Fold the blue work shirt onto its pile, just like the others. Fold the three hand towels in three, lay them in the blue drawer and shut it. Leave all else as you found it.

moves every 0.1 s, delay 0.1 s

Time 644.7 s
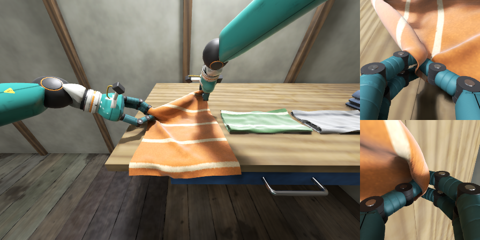C532 R527547380505571570500429571000t500496643i512506645m488506646e559466286 L474551339579548538518541410000t500507645i512497645m488497646e394518251 E500532

R500500501 L500500501
hold
hold
hold
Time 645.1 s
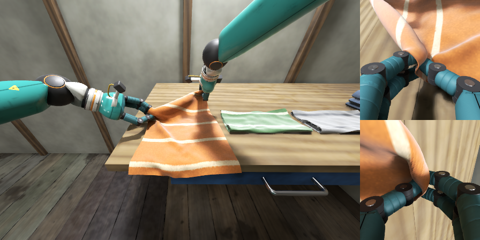C532 R527547381505571570500429571000t500496643i512506645m488506646e559466286 L474551340579549536518539410000t500507645i512497645m488497646e394518252 E500532

Rt500504498i500496498m500495497 Lt500493496i500502498m500506496
Rt500496501i500502500m500502500 Lt500501499i500495501m500497499
Rt500490502i500507501m500507500 Lt500507501i500490502m500491500
Rt500489503i500508501m500508501 Lt500509501i500490502m500490501
Rt500491502m500507501 Lt500508501i500492501m500491501
Rt500496501i500503501 Lt500504500i500497500m500495500
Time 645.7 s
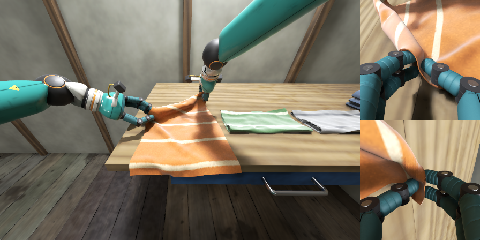C532 R527547381505571571500429571005t500488645i512511646m488511646e559466286 L474551340579549536518539410005t500512645i512489646m488490646e394518252 E500532

Rm500501500 Lt500501500m500499500
Rt500497500i500504500m500504500 Lt500503500i500496500m500496500
R500498499t500493500i500507500m500507500 L498499499t500506500i500493500m500493500
R499496497t500497500i500503500m500503500 L496498498t500503500i500496500m500496500
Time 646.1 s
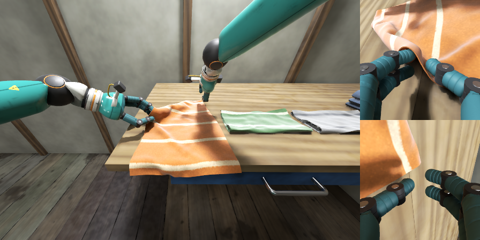C532 R527547381505571571500429571013t500484646i512515647m488514646e559466286 L474551340579549536518539410014t500516645i512486646m488485646e394518252 E500532

R499493493t500495500i500505500m500505500e503487500 L492495496t500505500i500495500m500495500
R499490489e505482499 L488492494
R499486486e508480498 L486490493
R500485485m500502500e509480498 L485489493
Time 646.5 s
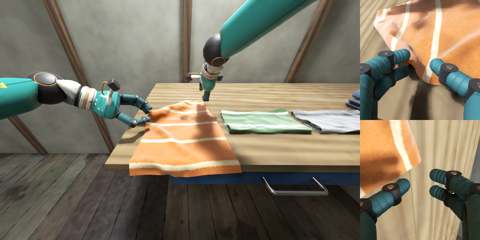C532 R527544378505571571500429571025t500478646i512521647m488520646e561461286 L470549338579549537518539410025t500522645i512479647m488479647e391517250 E500532

R500491490 L490494495
R500498497 L496499498
hold
hold
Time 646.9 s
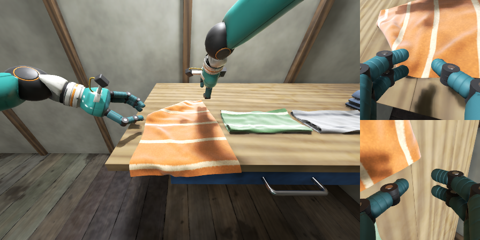C532 R527539374505571571500429571027t500477646i512522647m488522646e563456286 L466546336579549536518539410028t500523645i512478647m488478647e388515247 E500532

R500499491501499501500 L500499497501499501500
R501497481502498502500 L500497494503499502500
R503497472502497502500 L500497490505499503500
R503497466502496503500e525487494 L501497488506499504500
